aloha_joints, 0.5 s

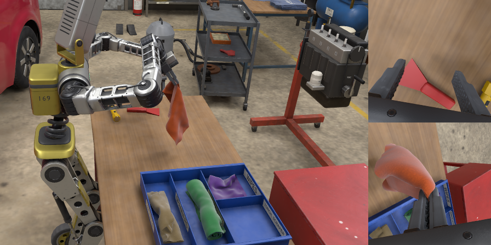R joints 107 29 -74 108 78 -101 -14, 466 -81 390, 56 0 -83, 83 0 56, 3. L joints 84 63 -88 98 94 -80 -41, 458 294 153, 4 -17 -99, -97 -26 0, 70. Torso joints 434. Base. Camera 67 -1705 1130, 24 84 -49, 97 -23 7
[1.474, 1.096, -1.539, 1.707, 1.636, -1.395, -0.713, 0.63, 1.868, 0.511, -1.299, 1.890, 1.364, -1.764, -0.246, 0.02, 0.434, 0.000, 0.000, 0.000]

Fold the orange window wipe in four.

[1.474, 1.096, -1.538, 1.708, 1.637, -1.396, -0.713, 0.63, 1.926, 0.507, -1.328, 1.893, 1.396, -1.747, -0.226, 0.02, 0.433, 0.000, 0.000, 0.000]
